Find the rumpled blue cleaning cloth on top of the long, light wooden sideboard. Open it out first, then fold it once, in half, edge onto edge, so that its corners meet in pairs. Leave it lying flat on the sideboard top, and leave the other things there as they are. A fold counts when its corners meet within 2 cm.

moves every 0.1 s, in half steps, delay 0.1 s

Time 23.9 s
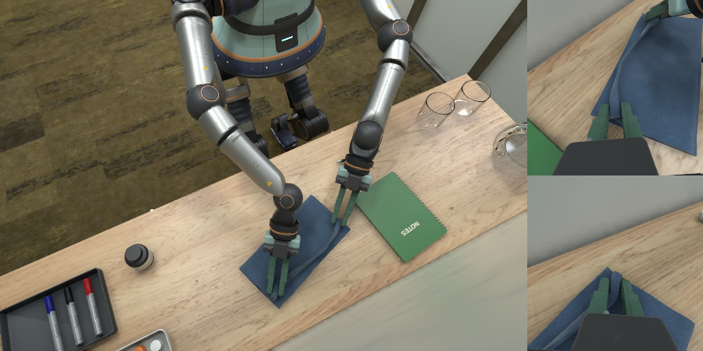C564 R505714275487561422401500516016e466652370 L546713318475568431406500533020e585658425

R504462514504500500500 L506464512502500498500
R504452522510500498500e480458492 L506452520508500496500
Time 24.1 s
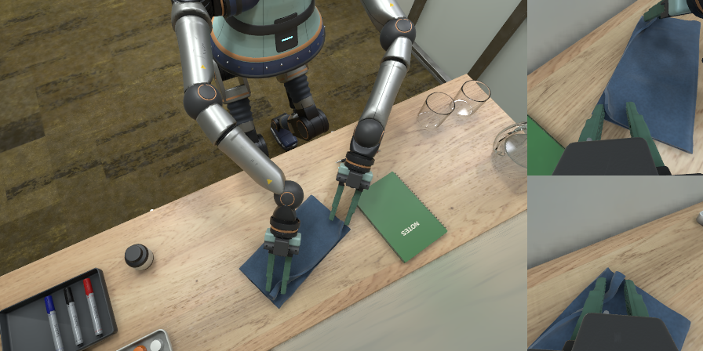C564 R506710276487562422401500516030e464649369 L547709319476568431406500533030e588655426

R506452530518500496500 L508452528516500494500
R505454536528500496500 L510454530522500492500
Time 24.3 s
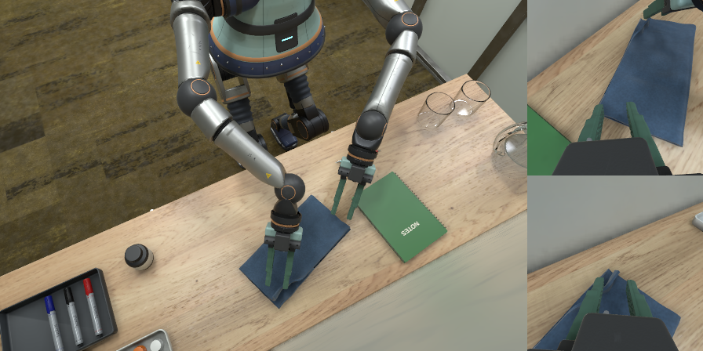C564 R506704279488566426401500516030e462644369 L548704322477572435406500533030e590651426

R507456540534500495500 L511456534528500490500
R507458540536500495500 L509458536530500490500
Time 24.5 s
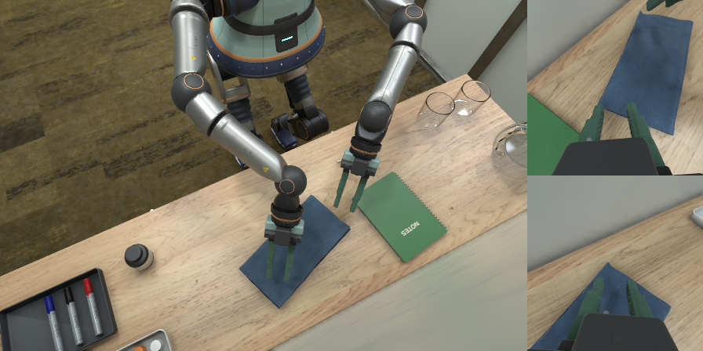C564 R507700283489575435401500517030e460641369 L549699325480579442406500533030e590646426

R507458540536498495500 L511458536530500490500
R509458542536498493500 L513460536530500488500
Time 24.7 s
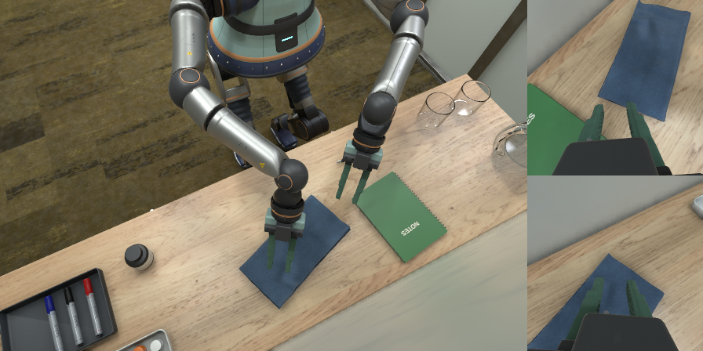C564 R508695288491584446401500516030e461638369 L551695329483586451406500533030e588642425

R507460540536500493500 L511462534528500488500
R505464536534500495500 L510464532526500490500
